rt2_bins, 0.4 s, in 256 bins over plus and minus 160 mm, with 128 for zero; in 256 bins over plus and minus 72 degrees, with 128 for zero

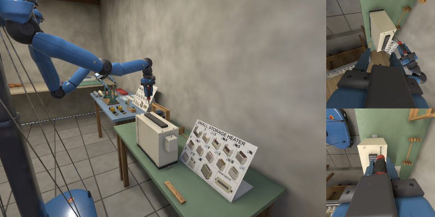R 710 -57 399, 3 1 -100, 98 19 4, 33. L 485 129 464, 41 -57 -71, 86 -1 51, 58. Base. Camera 178 -1164 708, 48 81 -32, 86 -51 0

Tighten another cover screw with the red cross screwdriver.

0 127 130 129 130 129 59 254 128 128 128 128 128 128 97 128 128 128
